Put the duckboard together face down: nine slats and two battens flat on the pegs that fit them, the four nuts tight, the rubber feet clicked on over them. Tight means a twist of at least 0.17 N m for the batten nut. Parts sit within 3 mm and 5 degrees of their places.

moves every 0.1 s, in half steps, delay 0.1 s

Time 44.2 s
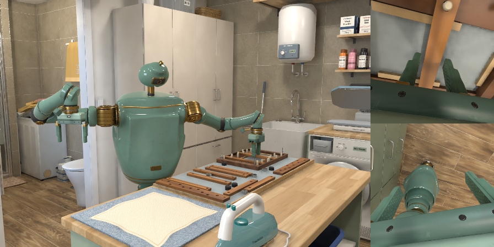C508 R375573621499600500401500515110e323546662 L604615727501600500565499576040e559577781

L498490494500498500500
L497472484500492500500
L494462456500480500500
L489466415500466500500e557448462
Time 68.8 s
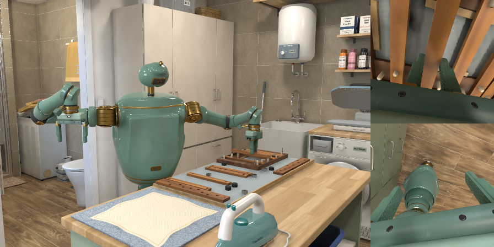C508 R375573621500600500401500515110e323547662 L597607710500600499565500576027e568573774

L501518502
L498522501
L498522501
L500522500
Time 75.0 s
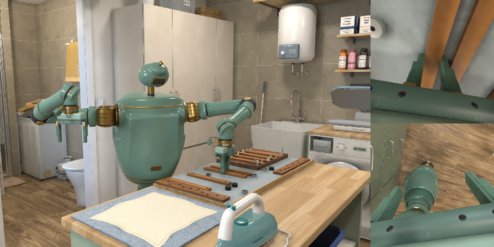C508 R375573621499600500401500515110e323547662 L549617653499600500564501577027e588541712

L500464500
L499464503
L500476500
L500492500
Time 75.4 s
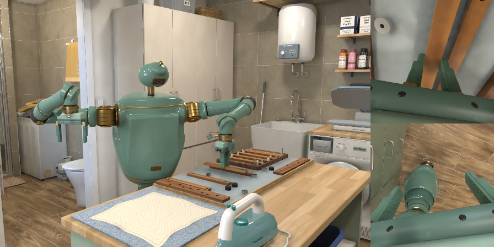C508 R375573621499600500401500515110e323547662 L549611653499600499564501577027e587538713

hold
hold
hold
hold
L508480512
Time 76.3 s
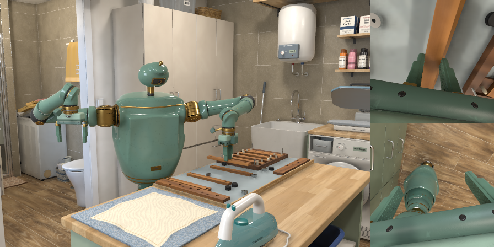C508 R375573621500600500401500515110e323546662 L556603662499600499563502577027e588537723

L576482604
L576490604502502499500
L578494605e457594613
L579500607e448590597
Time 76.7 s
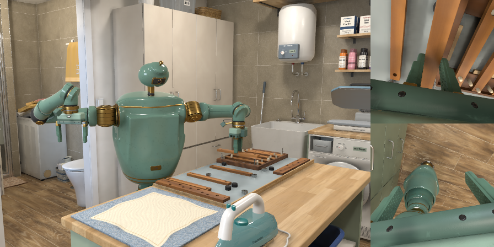C508 R375573621500600500401500515110e323546662 L572599683499600498564502577027e585553752

L578506605e444564586
L578510605e443528582
L576516604e445508575
L569520595e451512556
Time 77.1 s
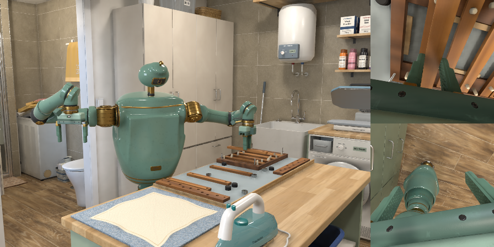C508 R375573621500600500401500515110e323547662 L588600705499600498564502577027e573567771

L560526579501502497500e459530535
L540528552
L522526529
L508516512502500499500
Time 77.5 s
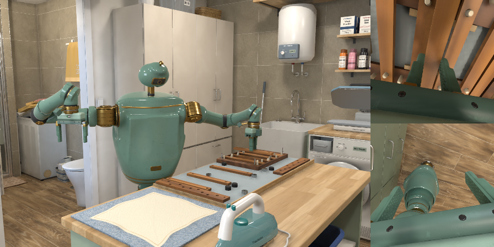C508 R375573621500600500401500515110e323547662 L598606720500600499565501576027e564572780

hold
L501500502
hold
L500500500
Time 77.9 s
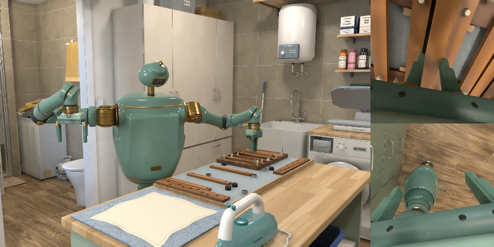C508 R375573621500600500401500515110e323547662 L599607720500600499565501576027e563573780

L500512500
L500522500
L500528500
L500526500
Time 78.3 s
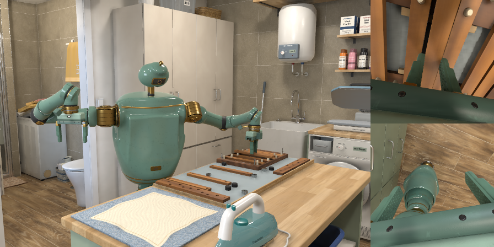C508 R375573621499600500401500515110e323547662 L599610720499600499565501576027e562574780

L500516500
L500506500
hold
hold
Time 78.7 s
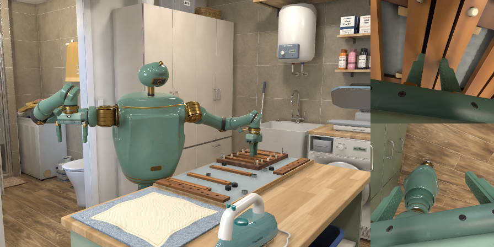C508 R375573621500600500401500515110e323547662 L599614720500600499565501576027e561577780

L499500503500500500514
L499500503500500500511
L501500502
hold
L499498496e501508496
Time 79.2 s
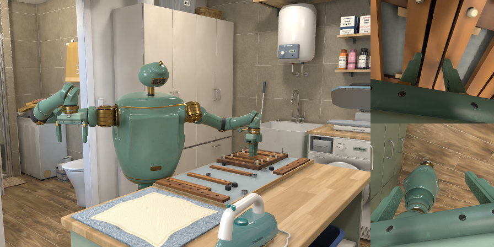C508 R375573621500600500401500515110e323547662 L599614721500600499565501576038e561577780

L489486487
L477474470
L457472440
L438478413e549460463
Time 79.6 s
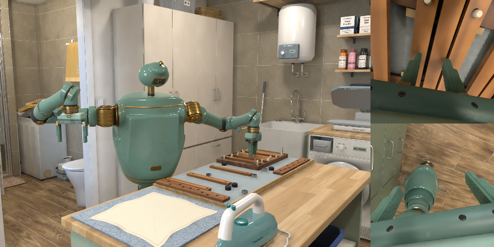C508 R375573621499600500401500515110e323547662 L597611717500600499565501576038e563575779

L427486400e559458443
L424490396500500500500e564450431
L424496396e564442414
L424500396e561430404
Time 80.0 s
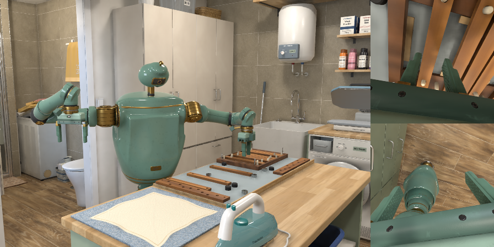C508 R375573621499600500401499515110e323547662 L583608697500600500565500576038e575565768

L423504395
L424508396
L432512407
L443516422
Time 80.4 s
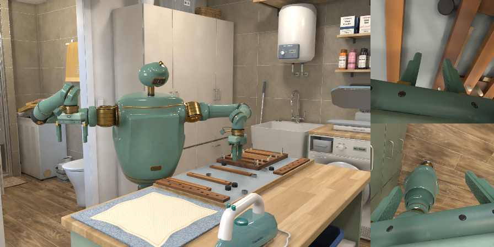C508 R375573621499600500401499515110e323547662 L567609675500600501565499576038e587549744

L461520445
L477518468
L491512486
hold
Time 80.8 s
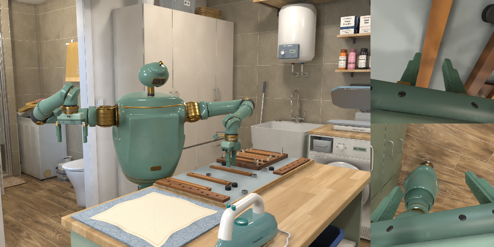C508 R375573621499600500401499515110e323547662 L558613663499600500565500576038e589542727

hold
L500498500
L500500500
L500506500
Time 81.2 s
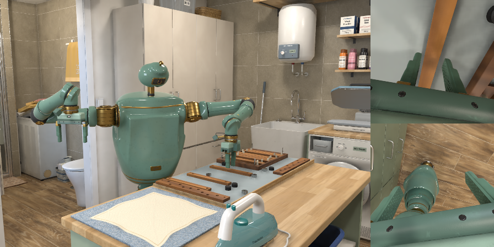C508 R375573621499600500401500515110e323547662 L557614662499600500565501576038e589542726

L500514500
L500516500
L500514500
L500510500
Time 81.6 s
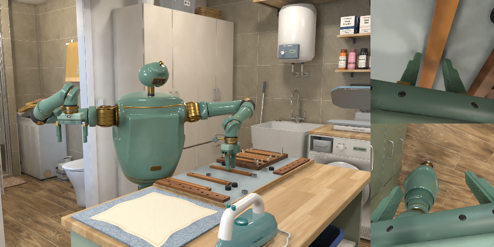C508 R375573621500600500401500515110e323547662 L557616662499600500565501576038e589543726

hold
hold
L500500500500500500462
hold
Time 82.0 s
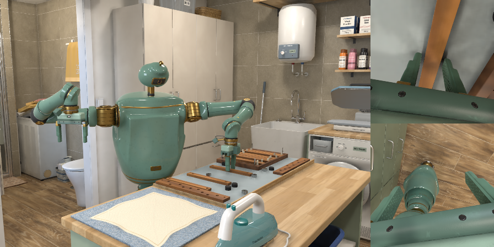C508 R375573621500600500401500515110e323547662 L557617662499600500565501576038e589543725

hold
hold
L499496503
L499486503
L500472500
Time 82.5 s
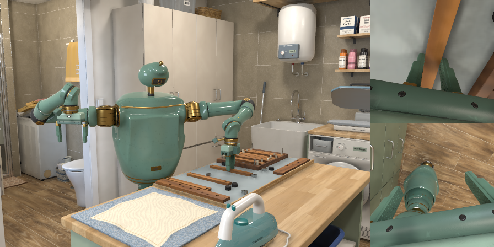C508 R375573621499600500401500515110e323547662 L557617662499600500565501576027e589543725

L500464500
L500466500
L500478500
hold
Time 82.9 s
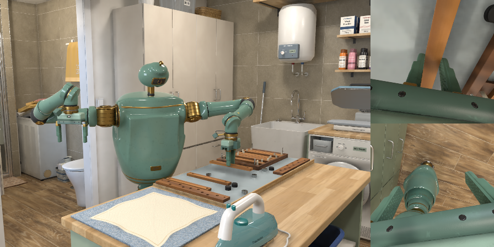C508 R375573621500600500401500515110e323547662 L558610662499600499565501576027e589542727

hold
hold
L507482515
L519466532
L534456560
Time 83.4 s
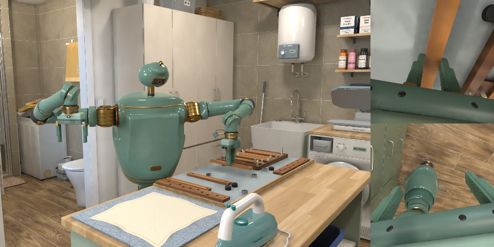C508 R375573621499600500401500515110e323547662 L558609663499600500565501576027e589541728

L551454584
L560464600
L561482602
L553510590502500499500
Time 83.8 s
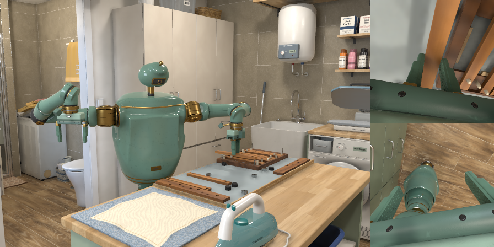C508 R375573621500600500401500515110e323547662 L568600679499600498565502576027e585552750

L540532571e458564571
L524540543
L510534518
L504520505
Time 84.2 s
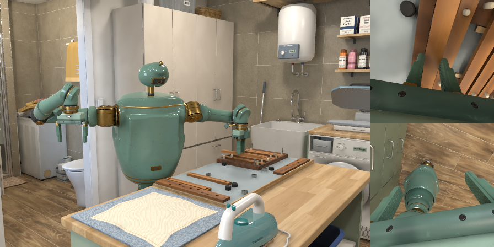C508 R375573621500600500401500515110e323547662 L576604694499600499565502576027e577565765

hold
L498500501
hold
L500502500
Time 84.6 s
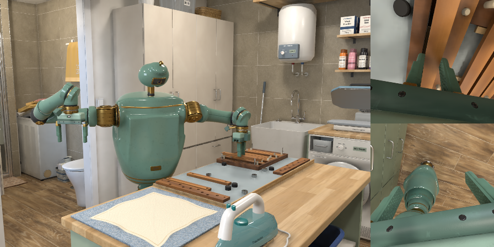C508 R375573621500600500401500515110e323547662 L577607695500600499565501576027e576566766

L500512500
L500524500
L498528501
L500526500
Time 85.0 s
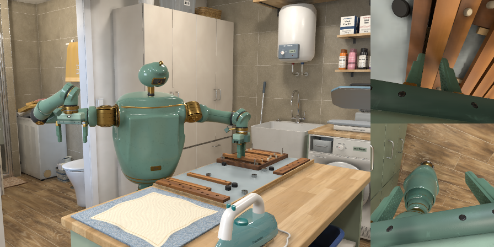C508 R375573621499600500401500515110e323547662 L577609694500600499565501576027e576566766

L500516500e498500507
L501508502e499498503
Le499496504
hold
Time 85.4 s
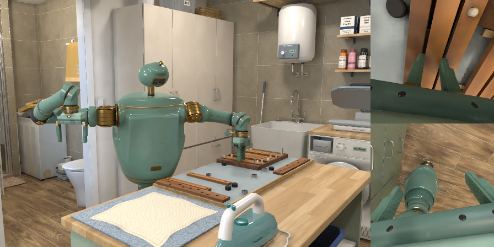C508 R375573621499600500401500515110e323547662 L577614694500600499565501576027e576567767

hold
hold
L500500500500500500515
L500500500500500500511
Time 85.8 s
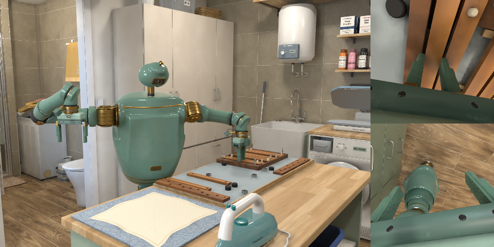C508 R375573621500600500401500515110e323547662 L577614695500600499565501576027e576566767

hold
hold
L496492493
L487480479
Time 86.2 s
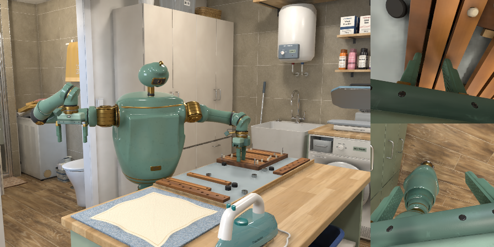C508 R375573621500600500401500515110e323547662 L577614694500600499565501576038e576566767

L471472455
L450476426
L436482407
L429488399
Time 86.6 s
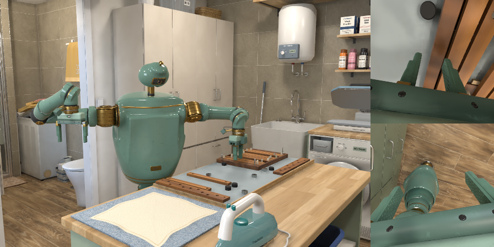C508 R375573621499600500401499515110e323547662 L569609682500600499565501576038e583557757

Re500498500 L427492398e525430357
L425496398e509444354
L421500400
L421500400
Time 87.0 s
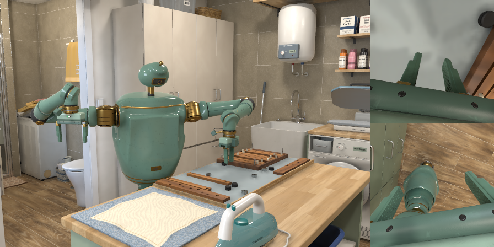C508 R375573621499600500401499515110e323546662 L554608661500600500565500576038e589541727

L420504402498502501500
L418508405
L423512412
L430514422
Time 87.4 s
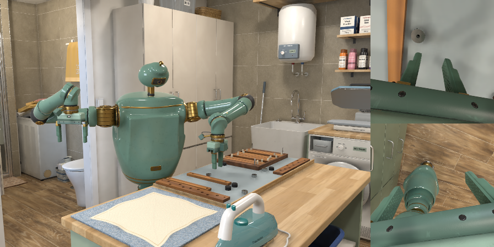C508 R375573621499600500401499515110e323546662 L537609640500600501566500575038e583535698

L447516442
L467518462
L483516480
hold
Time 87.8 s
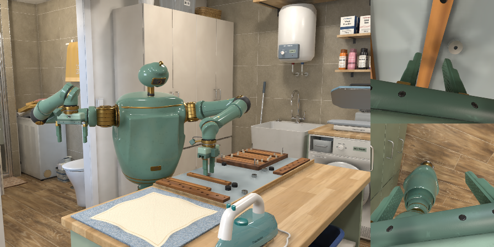C508 R375573621499600500401499515110e323546662 L527613630499600501566500576038e574536682

hold
hold
L500506500e497498497
L498514501
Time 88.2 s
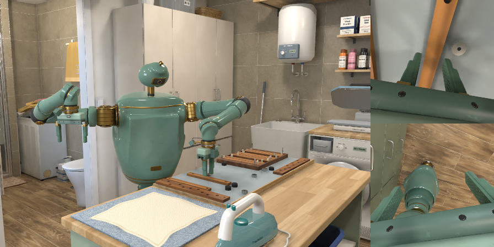C508 R375573621499600500401500515110e323546662 L527614629499600500566501576038e574537681

L498516501
L501516502
L503510501
hold
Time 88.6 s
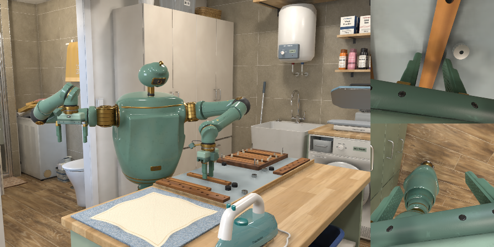C508 R375573621499600500401500515110e323546662 L526617629499600500566501576038e573538680

L500500500
L498500501500500500462
hold
hold
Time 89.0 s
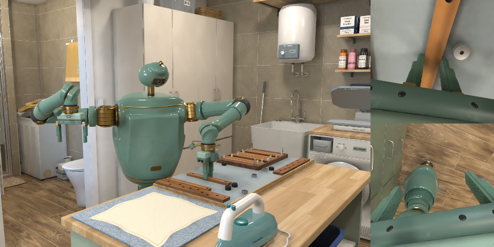C508 R375573621499600500401500515110e323546662 L526618629499600500565501576027e573539680

hold
L501496502
L501486502
L500474500
L500464500
L500464500
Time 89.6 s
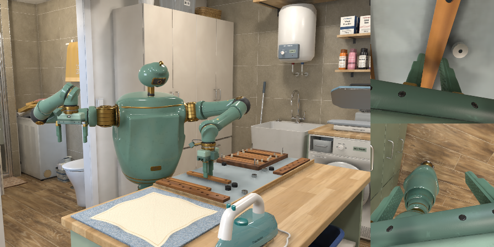C508 R375573621499600500401500515110e323546662 L526616629499600500566501576027e574537680

L500476500
hold
hold
hold
